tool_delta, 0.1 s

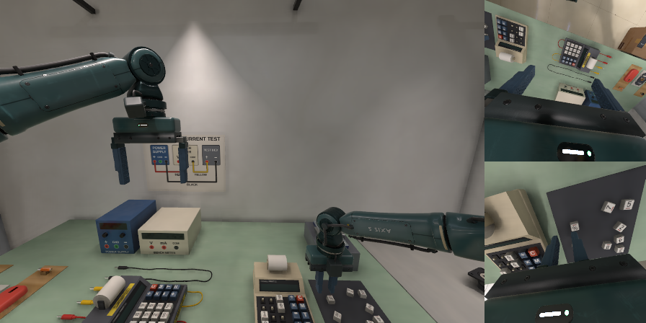R 239 454 426, 0 100 0, 100 0 -2, 24. L -183 104 354, 0 100 0, -100 0 -5, 110. Base. Camera 511, 0 20 98, 100 0 0

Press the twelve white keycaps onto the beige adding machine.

R504521516500500500500 L500500500 B500500500
